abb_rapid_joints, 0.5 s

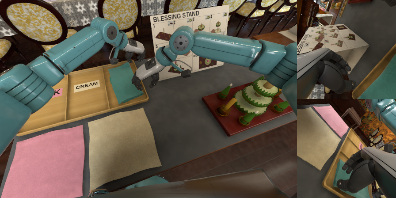R joints 87 35 -83 99 95 -55 -37, 493 -47 115, 13 3 -99, -5 100 2, 28, tips 15 25 124, 21 68 125, 4 68 125. L joints 83 7 -70 55 71 -54 -41, 669 -15 115, 36 9 -93, -23 97 0, 27, tips 15 -26 124, 21 -68 125, 4 -68 125. Torso joints 264. Base. Head -8 55. Camera 157 -10 508, 57 -8 -82, -14 -99 0
T_ROB_R: MoveAbsJ [86.6,35.0,-83.1,98.6,95.1,-55.1,-37.2], vmax, fine, tool0;
T_ROB_R: g_MoveTo 28.0;
T_ROB_R: Set_thumb [14.9,25.4,123.9];
T_ROB_R: Set_index [20.7,68.2,124.9];
T_ROB_R: Set_middle [4.4,68.4,125.0];
T_ROB_L: MoveAbsJ [83.1,6.8,-69.6,55.5,71.1,-53.6,-41.0], vmax, fine, tool0;
T_ROB_L: g_MoveTo 27.0;
T_ROB_L: Set_thumb [14.9,-25.8,124.2];
T_ROB_L: Set_index [21.1,-67.9,125.4];
T_ROB_L: Set_middle [4.1,-67.8,125.1];
Set_torso [264.0];
Set_base [0.0,0.0,0.0];
Set_head [-8.0,55.0];

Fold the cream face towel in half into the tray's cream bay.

T_ROB_R: MoveAbsJ [89.1,37.3,-83.6,103.9,96.7,-57.0,-34.8], vmax, fine, tool0;
T_ROB_R: g_MoveTo 27.9;
T_ROB_R: Set_thumb [14.8,24.9,123.8];
T_ROB_R: Set_index [20.5,68.8,124.7];
T_ROB_R: Set_middle [4.4,68.7,125.1];
T_ROB_L: MoveAbsJ [83.9,8.6,-68.7,61.0,72.5,-58.2,-36.6], vmax, fine, tool0;
T_ROB_L: Set_thumb [14.8,-25.5,124.4];
T_ROB_L: Set_index [21.1,-67.7,125.3];
T_ROB_L: Set_middle [4.0,-67.7,125.0];
Set_base [0.0,-0.1,0.0];
